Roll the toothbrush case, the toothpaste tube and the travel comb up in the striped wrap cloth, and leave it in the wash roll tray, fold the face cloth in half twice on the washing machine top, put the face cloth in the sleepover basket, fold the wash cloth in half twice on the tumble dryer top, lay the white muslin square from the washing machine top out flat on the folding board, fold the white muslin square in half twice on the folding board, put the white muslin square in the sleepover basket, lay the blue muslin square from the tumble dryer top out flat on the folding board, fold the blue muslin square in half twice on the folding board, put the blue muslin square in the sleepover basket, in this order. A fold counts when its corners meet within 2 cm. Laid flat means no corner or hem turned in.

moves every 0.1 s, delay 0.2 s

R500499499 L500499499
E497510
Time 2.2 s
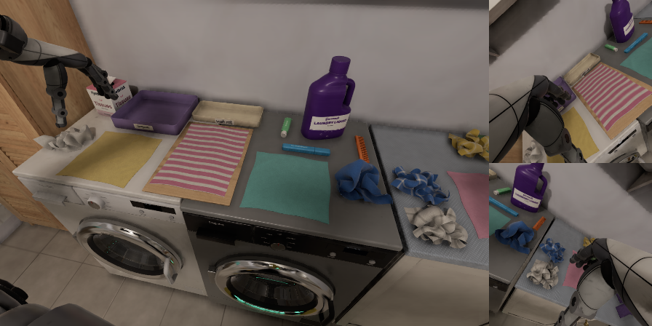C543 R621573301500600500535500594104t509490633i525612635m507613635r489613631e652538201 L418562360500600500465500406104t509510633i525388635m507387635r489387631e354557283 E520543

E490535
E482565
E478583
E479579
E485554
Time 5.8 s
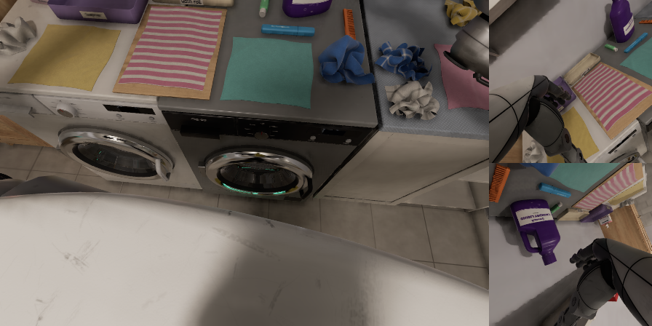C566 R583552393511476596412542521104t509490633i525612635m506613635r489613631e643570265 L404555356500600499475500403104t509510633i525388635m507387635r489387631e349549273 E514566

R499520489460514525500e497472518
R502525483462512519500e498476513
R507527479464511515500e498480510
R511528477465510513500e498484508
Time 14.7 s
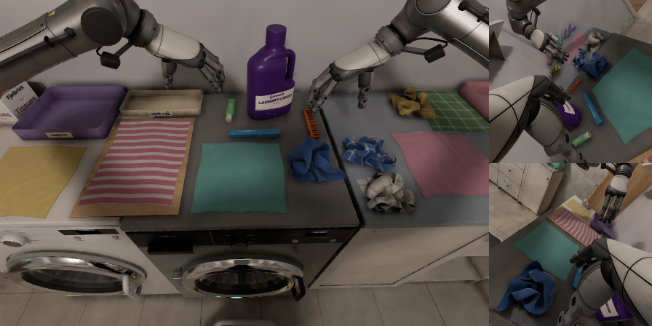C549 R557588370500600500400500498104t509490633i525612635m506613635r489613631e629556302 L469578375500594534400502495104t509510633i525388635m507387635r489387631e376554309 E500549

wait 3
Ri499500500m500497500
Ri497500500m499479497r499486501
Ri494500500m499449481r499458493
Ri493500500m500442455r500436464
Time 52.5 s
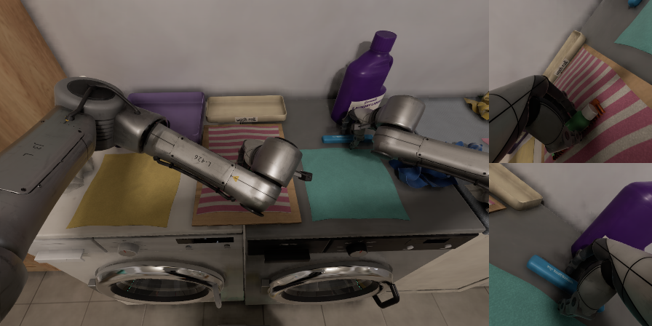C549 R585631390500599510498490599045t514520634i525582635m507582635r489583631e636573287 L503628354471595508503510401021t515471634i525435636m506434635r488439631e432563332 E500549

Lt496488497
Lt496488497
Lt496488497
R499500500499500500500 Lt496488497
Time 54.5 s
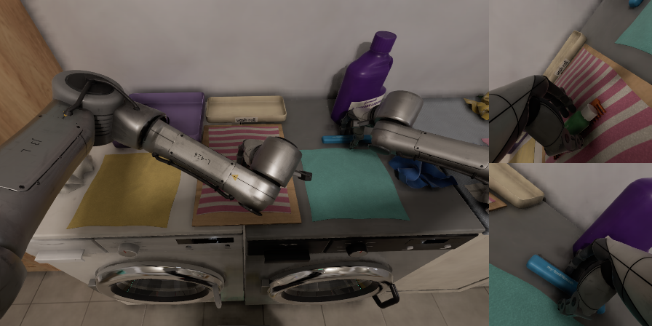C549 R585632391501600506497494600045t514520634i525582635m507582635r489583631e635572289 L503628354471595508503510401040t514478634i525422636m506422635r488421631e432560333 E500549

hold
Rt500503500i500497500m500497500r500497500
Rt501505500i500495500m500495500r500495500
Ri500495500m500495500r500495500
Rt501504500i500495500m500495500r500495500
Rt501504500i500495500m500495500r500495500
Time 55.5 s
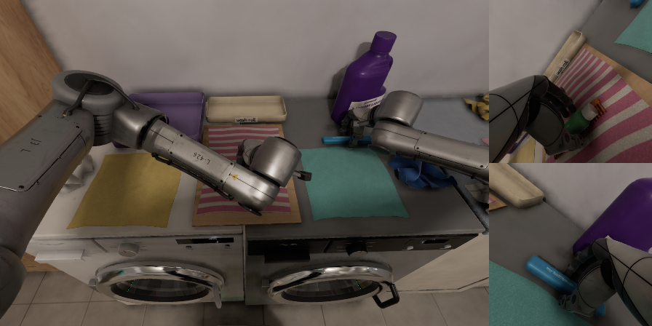C549 R585632391501600506497494600029t515527634i525572635m506572635r489573631e635572289 L502628354471595508503510401039t514477634i525422636m506422635r488421631e432560333 E500549

Rt500499500i500494500m500495500r500495500
Rt501507499i500496499m500498499r500494500
Rt502516496i499492497m500496498r500494500
Rt502524494i499489496m500494498r500496499
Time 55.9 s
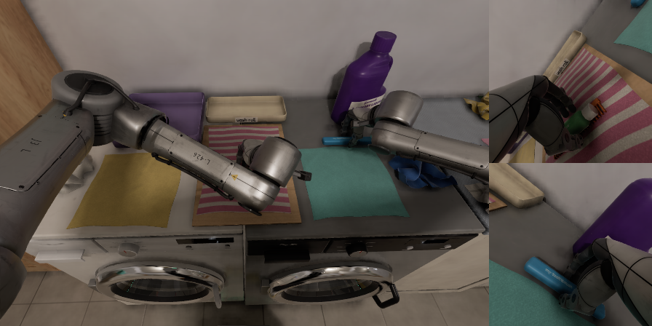C549 R585632391500600506497494600024t515527634i525567636m506567636r489567632e635572289 L502628354471595508503510401039t514477634i525422636m506422635r488421631e432560333 E500549

Rt502523493m500494498r500495498
Rt502522494
R499495497t502523493 L499493499t500501500i500499500m500499500e501489502
R499487493t502523493 L497482499e501473503
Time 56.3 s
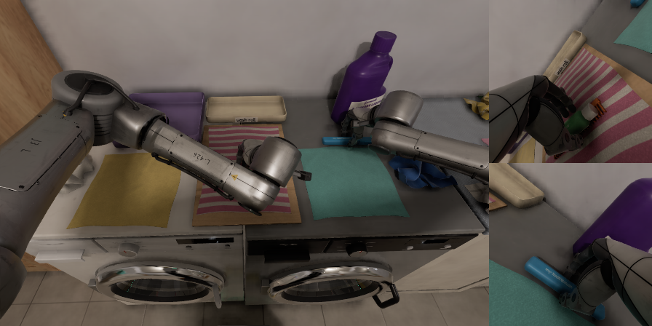C549 R585632391501600506497494600021t515529634i525566635m507566635r489566632e635572289 L502628354471595508503510401039t514477634i525422636m506422635r488421631e432560333 E500549

R499480490t502523493i498488496 L494474498500500499500r501499500e495470502
R498477490t502523493 L490474497500500498500e487478500
R494481489t502523493 L483479498499501497500e477485498
R488484489500500500500t502523493 L475484500497501496500
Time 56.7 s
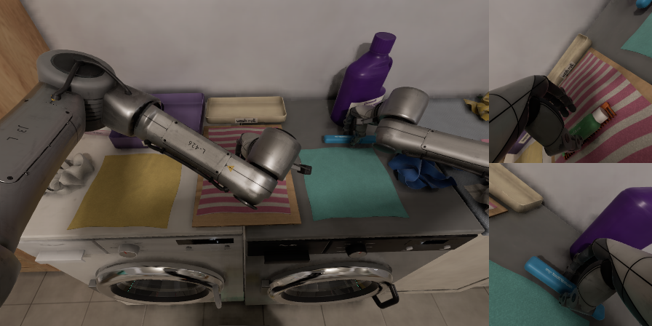C549 R585627388500600506497494600021t515529634i525566635m507566635r489566632e637570288 L501621353472596509503510401041t514478634i525421636m506421635r489420631e431552334 E500549

R483488488t502523493 L471486500497501495500
R482488488t502523493 L469488499497501494500
R482489487t502523493 L470488499497502494500
R482489487t502523493 L470488500497501494500e458490485
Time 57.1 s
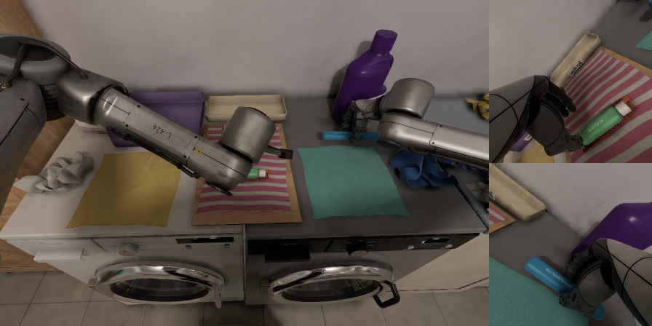C549 R580620384500600506497494600021t515529634i525566635m507566635r489566632e638566287 L491613353479598506502506400041t514478634i525421636m506421635r489420631e418545332 E500549

R482489488t502523493 L469488499497501494500e459488482
R482489488t502523493 L469488499497501494500
R485491489500500501500t502523493 L475491499497501496500
R491494494t502523493 L486495499
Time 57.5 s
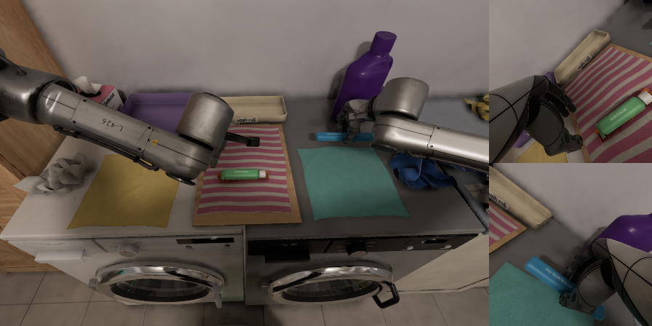C549 R573616379500600506497494600021t515529634i525566635m507566635r489566632e638566288 L479610353488599502500502400041t514478634i525421636m506421635r489420631e400542325 E500549

R498498498500500500500t502523493 L496498499500500499500
Rt502523493
Rt502523493 L500500500500500500500
R492498497499500500500t502523493 L496500498
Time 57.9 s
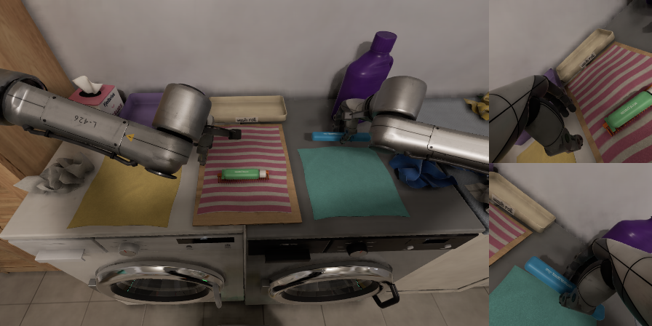C549 R570614377500600507497493600021t515529634i525566635m507566635r489566632e638566288 L475608353491600500500500400041t514478634i525421636m506421635r489420631e391540320 E500549

R477497495496500500500t502523493 L488500496500500499500
R465497493494500500500t502523493 L482500495
R460497492494500499500t502523493 L479500496500500499500
R460497492494500499500t502523493e476502528 L480500496500500498500
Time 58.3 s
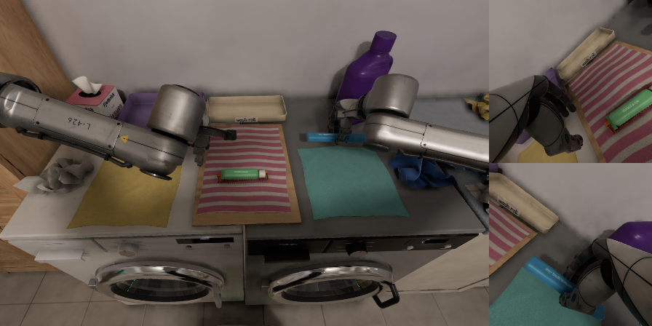C549 R564614376499600503498497600021t515529634i525566635m507566635r489566632e635566291 L471608353491600500500500400041t514478634i525421636m506421635r489420631e389541319 E500549

R460497492493499499500t502523493 L481500495
R461497492493499500500t502523493 L482500495500500499500
R462498492493500500500t502523493 L482499496500500499500
R462498492494500500500t502523493 L481499495500500498500
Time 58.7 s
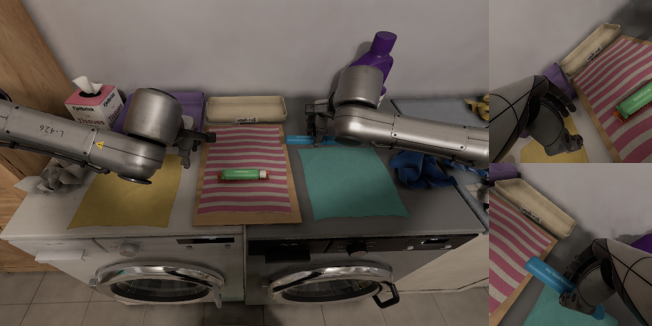C549 R548614373501600493497507600021t515529634i525566635m507566635r489566632e626568302 L464608351493600500500500400041t514478634i525421636m506421635r489420631e381541313 E500549

R462498492494500500500t502523493 L481500495e482496483
R462499492494500500500t502523493 L481500495500500499500
R462501493494500500500t502523493 L482499495500500499500
R463505494494499499500t502523493e467501520 L482500495500500498500
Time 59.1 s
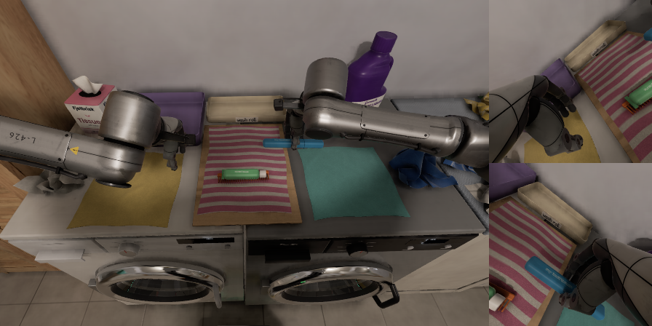C549 R532613369500599484497516599021t515529634i525566635m507566635r489566632e615569312 L456608350495600500499500400041t514478634i525421636m506421635r489420631e373540306 E500549

R464509495494499499500t502523493 L482500495
R465512495494500500500t502523493 L482500495500500499500
R465513494494500500500t502523493 L482499495499500499500
R465513494494500500500t502523493 L482500495499500498500e488490481
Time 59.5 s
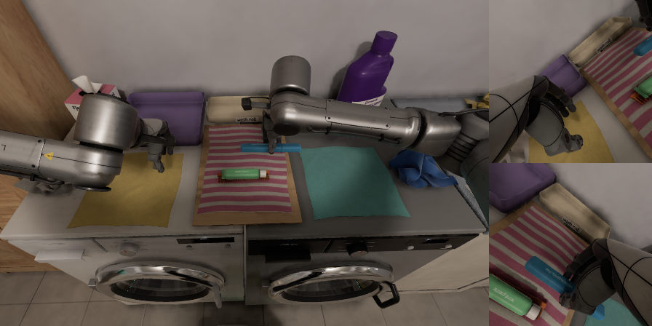C549 R516616367502597475497525597021t515529634i525566635m507566635r489565632e601570321 L449608348497600500499500400041t514478634i525421636m506421635r489420631e367539298 E500549

R465512494494500500500t502523493 L483499495e492476484
R471510495495500501500t502523493 L486499496e497472489
R486505497t502523493 L493498497e500482495
R498501499t502523493 L500498498500500500500e501494500
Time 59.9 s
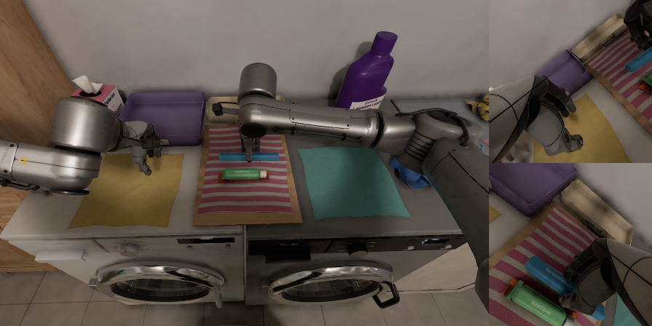C549 R501622365502594466497534594021t515529634i525566635m507566635r489565632e587574325 L441609347500600499499499400041t514478634i525421636m506421635r489420631e362534290 E500549

Rt502523493 L502498499
Rt502523493
Rt502523493
Rt502523493
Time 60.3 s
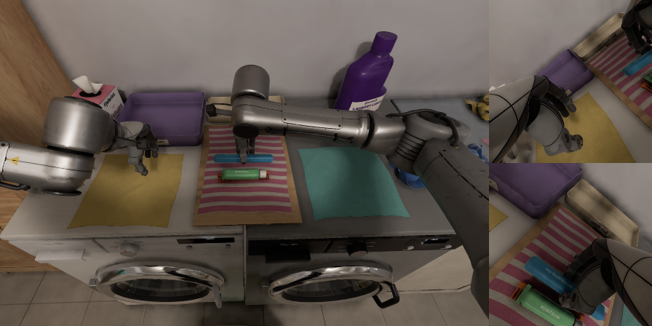C549 R499623364501594465497535594021t515529634i525566635m507566635r489565632e583575326 L440609346500600499499499400041t514478634i525421636m506421635r489420631e361529288 E500549

Rt502523493 L502499499
Rt502523493
Rt502523493
Rt502523493
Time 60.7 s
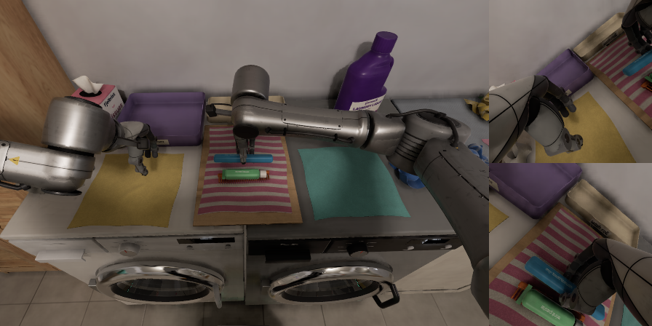C549 R499623364501594465497535594021t515529634i525566635m507566635r489565632e583575326 L440609346500600499499499400041t514478634i525421636m506421635r489420631e362529289 E500549

Rt502523493
Rt502523493
R501501499t502523493
R502503499t502523493
R502504499t502523493
R502505499t502523493
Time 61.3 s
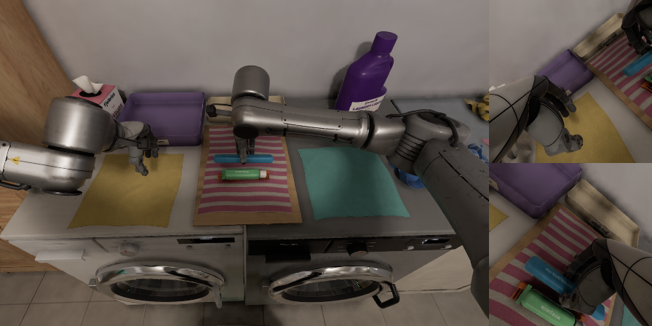C549 R499624364501594465497535594021t515529634i525566635m507566635r489565632e583575326 L440609346500600499499499400041t514478634i525421636m506421635r489420631e362529289 E500549

R501505498t502523493
R501505498t502523493
R501504499t502523493
R502504499501500499500t502523493
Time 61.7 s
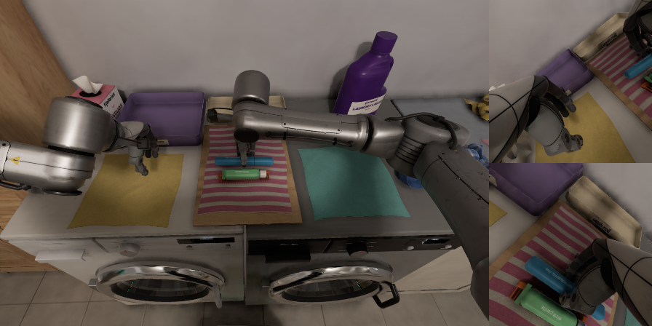C549 R499626364501594465497535594021t515529634i525566635m507566635r489565632e584576326 L440609346500600499499499400041t514478634i525421636m506421635r489420631e362529289 E500549

R502504499t502523493
R502504499t502523493
R501503499t502523493
Rt502523493
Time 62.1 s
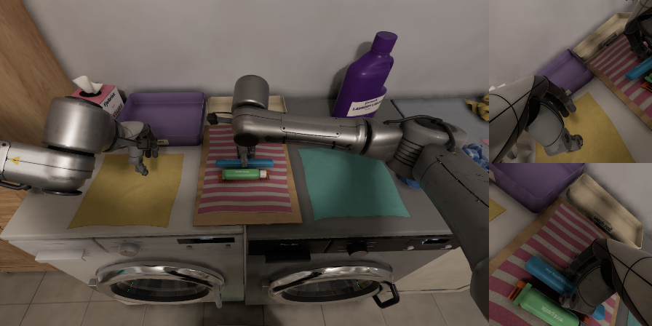C549 R500628364502594465497535594021t515529634i525566635m507566635r489565632e584577325 L440609346500600499499499400041t514478634i525421636m506421635r489420631e362529289 E500549

Rt502523493
Rt502523493
Rt502523493
Rt502523493
R502499499t502523493
R503498499t502523493
Rt502523493
Rt502523493
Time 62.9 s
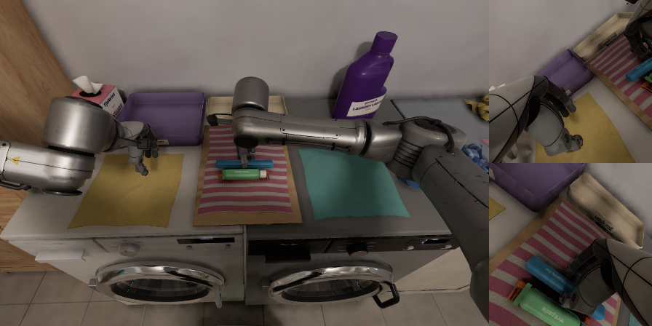C549 R500629364502594466497535594021t515529634i525566635m507566635r489565632e584578325 L440609346500600499499499400041t514478634i525421636m506421635r489420631e362529289 E500549

Rt502523493
Rt502523493
Rt502523493
Rt502523493
Rt501513497i499494498m500497499r500498499
Rt500501500i500499500m500499500r500499500
R501498500t500499500i500501500m500501500r500501500
hold
Rt500500499i500501500m500501500r500501500
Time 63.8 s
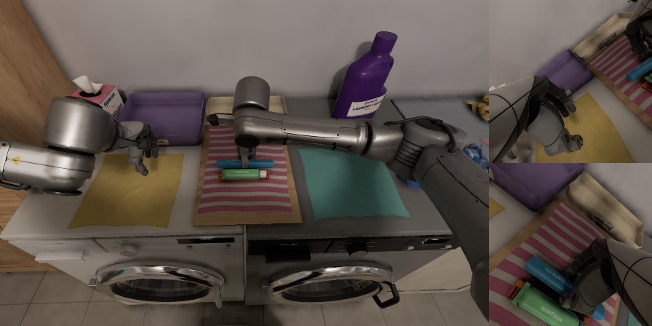C549 R500629364502594466497535594022t515528635i525567635m507567635r489566632e584578325 L440609346500600499499499400041t514478634i525421636m506421635r489420631e362529289 E500549

Ri500501500m500502500r500501500
Rt499496500i500504500m500504500r500504500
Rt499495500i500507500m500507500r500508499
Rt500497500m500506500r500508499
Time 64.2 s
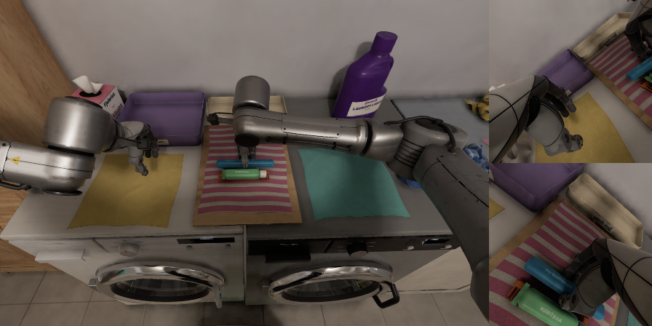C549 R500629364502594465497535594026t515527634i525568636m507568636r489567632e584578325 L440609346500600499499499400041t514478634i525421636m506421635r489420631e362529289 E500549

Rt500501500
hold
Rt500502500
hold
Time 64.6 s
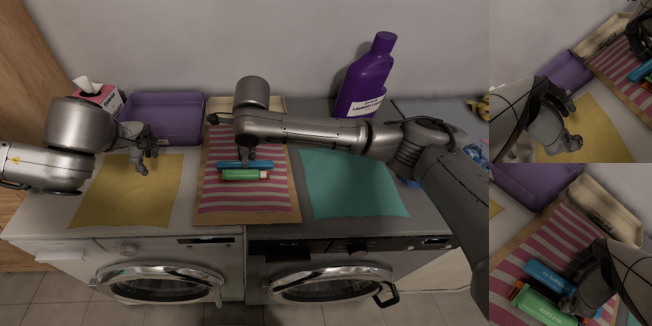C549 R500629365502594465497535594036t514523634i525575636m507575636r489576631e584578325 L440609346500600499499499400041t514478634i525421636m506421635r489420631e362529289 E500549

Rt500501500
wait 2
R501489500t500499500i500501500m500501500r500501500
R503479501
R507476498t500498500i500502500m500502500r500502500
R510479493t500499500r500501500
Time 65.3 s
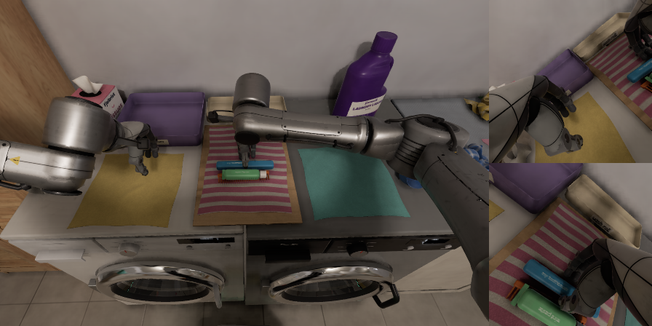C549 R500626365502594466497534594035t514525634i525576636m507576636r489577631e584577325 L440609346500600499499499400041t514478634i525421636m506421635r489420631e362529289 E500549

R512480490t500498500i500502500m500502500r500502500
R511481490e511488500
R508487494
R503494497499500500500
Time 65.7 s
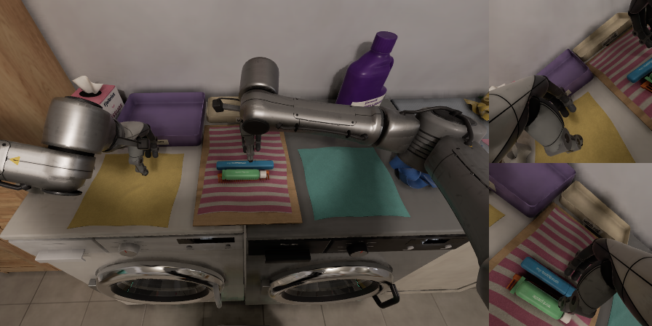C549 R504617362502594466497534594039t514523634i525578636m507578636r489579631e588573326 L440609346500600499499499400041t514478634i525421636m506421635r489420631e362529289 E500549

hold
hold
R506500493503496501500i500501500 L511502496501505499500m500499500e513476510
R510500486507493502500t500499500m500501500r500501500 L520504492501509499500e523462518
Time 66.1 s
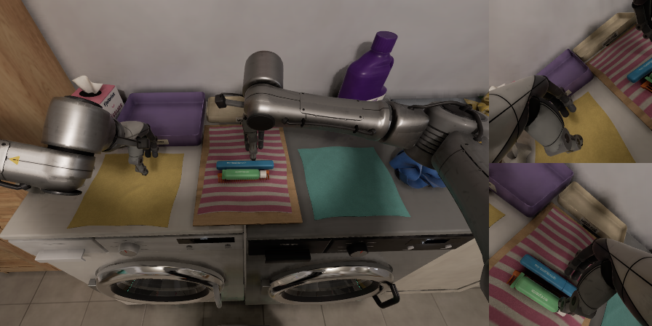C549 R505615361502594465497535594040t514523634i525578636m507579636r489579631e590570326 L440609346500600499499499400041t514478634i525421636m506421635r489420631e362529289 E500549

R514500483509491502500 L524503490501510500500e525466520
R513499483509491502500 L524503490500510500500t500501500i500499500r500499501e523478519
R510500483508491502500 L522505490500511500500e520486517
R510500484508491503500t500499500i500501500m499501500 L521505490501511500500e518491516
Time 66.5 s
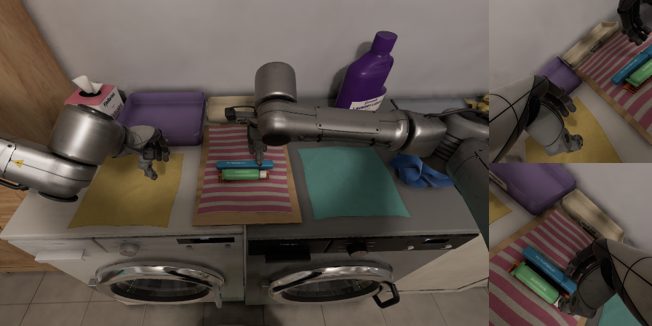C549 R509615357503597475487525596041t514522634i525579636m507579636r489580631e596571323 L447610344500600501487501401042t514478634i525421636m506420635r489420631e368518294 E500549

R511500484508491503500 L522505490501510500500e517496517
R512500484508491502500m500501500r500501500 L523505490500510500500t500501500m500499500e514501516
R512500484508491502500 L523505490500511499500e510505513
R512501483508491502500t500499500i500501500r500501500 L523505491501511499500
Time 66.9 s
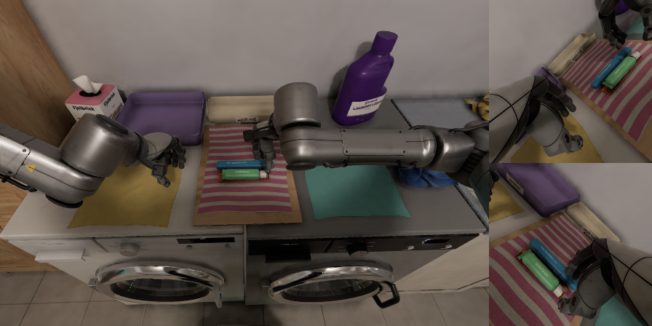C549 R513615351502599488473512596043t514521634i525580636m506580636r489580631e606574317 L457613340500600502472502404043t514479634i525420636m506420635r489419632e376514301 E500549

R511500483508491502500 L522505491501510499500
R511501483507491502500 L521507492500508500500
R510507482504494501500 L519511493500505500500
R509514481 L518514493
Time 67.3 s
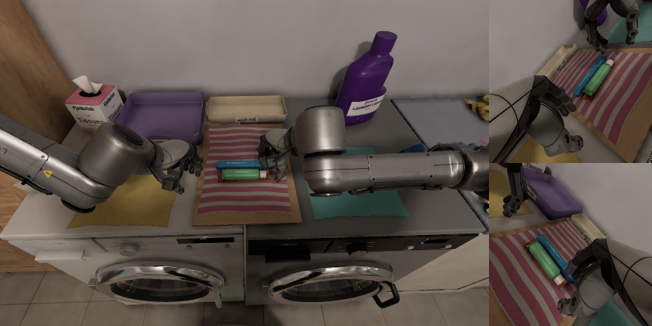C549 R518615345500600500460500592044t514521634i525581636m507581636r489581631e615576310 L466615336501600503458503409044t514479634i525420636m506419635r489419632e380516307 E500549

R507517481 L517516494e517517519
R506518481 L515517495e518517518
R505520485 L511519496e513519514
R503521490 L506519497e509519510
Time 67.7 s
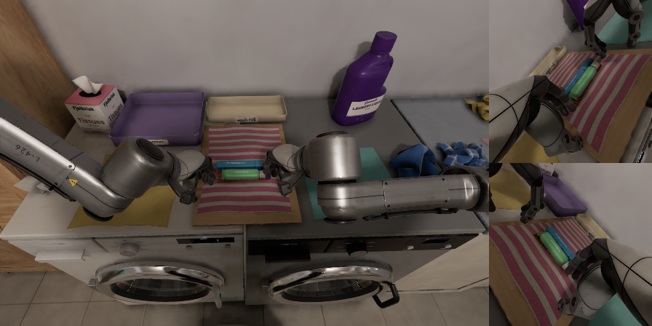C549 R521621337499600503457497590044t514521634i525581636m507581636r489581631e620581303 L474622334501600502455503411044t514479634i525420636m506419635r489419632e387522314 E500549

R501514495 L502513498
L500504499
hold
hold
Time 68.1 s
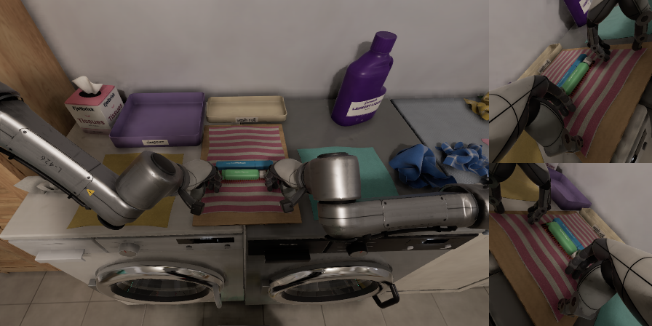C549 R522628334499600503457497590044t514521634i525581636m507581636r489581631e622587299 L476629333501600502455503411044t514479634i525420636m506419635r489419632e391529319 E500549

hold
hold
R499500500
hold
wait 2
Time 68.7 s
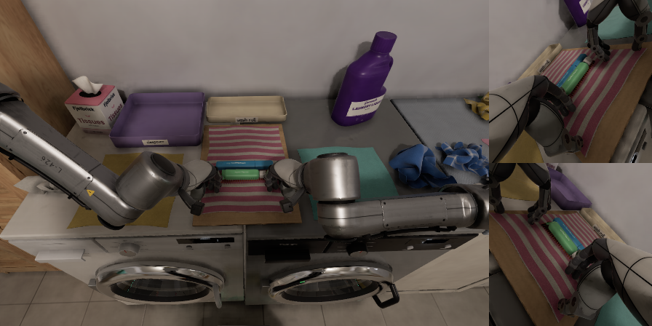C549 R522629334499600502457497590044t514521634i525581636m507581636r489581631e622587299 L476629334501600502455503411044t514479634i525420636m506419635r489419632e391529319 E500549

L500500499
R500500499 L500501499
R500502499 L500502499
R500502499 L500502499
R500502499 L500502499
R499502499
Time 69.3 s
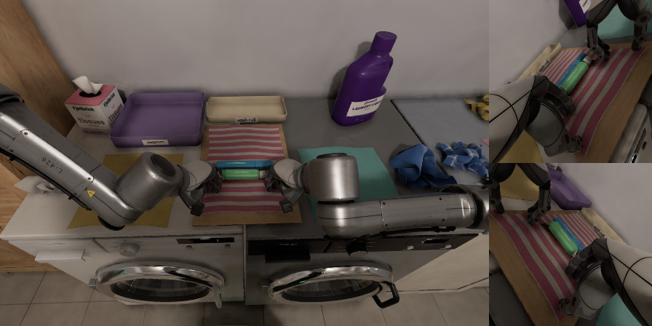C549 R522629334499600503457497590044t514521634i525581636m507581636r489581631e622587299 L476629334501600502455503411044t514479634i525420636m506419635r489419632e391530319 E500549

R499502499 L500501499
R500502499 L500502499
R500502499 L500502499
R500502499 L500502499
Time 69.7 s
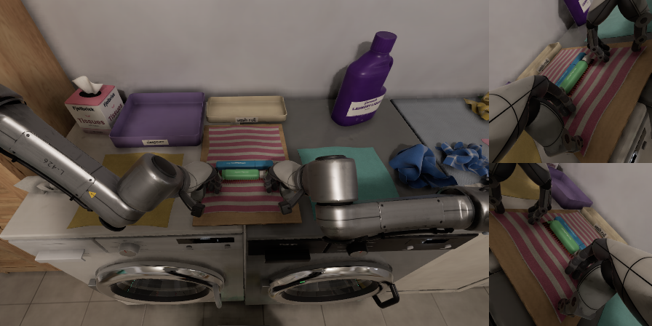C549 R522630334499600502457497590044t514521634i525581636m507581636r489581631e621588298 L476630334501600502455503411044t514479634i525420636m506419635r489419632e391531319 E500549

R500502499 L500502499
L500502499
hold
hold
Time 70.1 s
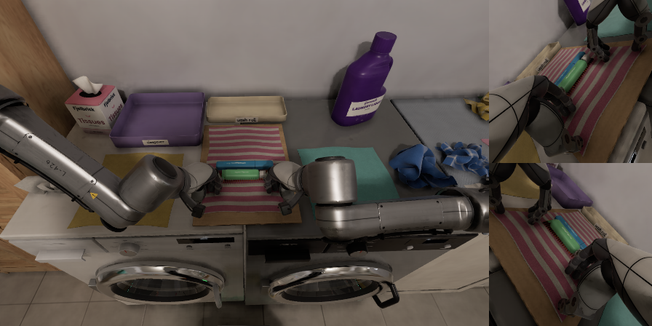C549 R522631334499600502457498590044t514521634i525581636m507581636r489581631e621588298 L476631334501600502455503411044t514479634i525420636m506419635r489419632e391532320 E500549

Rt500499500
R500501500501500501500
hold
hold
hold
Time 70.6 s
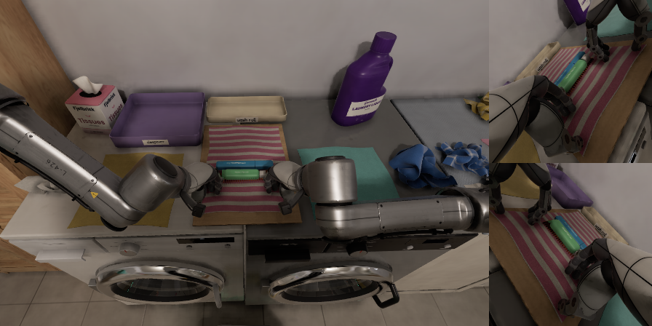C548 R522631335499600503457497590045t514520634i525581636m507581636r489581631e621588298 L476631334501600502455502411044t514480634i525420636m506419635r489419632e392532320 E500549

R500502499499500500500 L500502499500500500500
R500502499498500499500 L500502500499500500500t500500501
R500501500498500499500t500500501 L500501500498499501500
R500502500498500499500 L500501499498499501500
Rm500501500 L500502499
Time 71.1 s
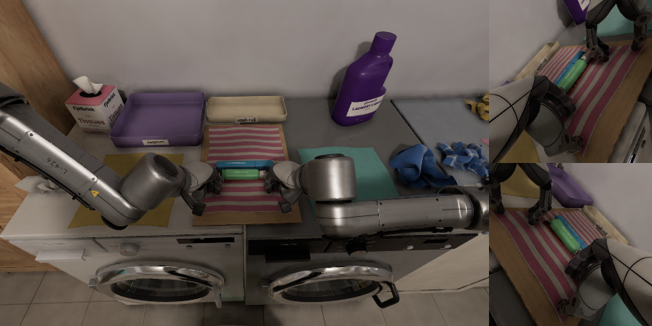C548 R522631335500600501457499590045t514520634i525581636m507581635r489581631e621588299 L476631334501600501455501411044t514480634i525420636m506419635r489419632e392531320 E500549

Li500499500
hold
hold
Rt500500499 Lt500500499
hold
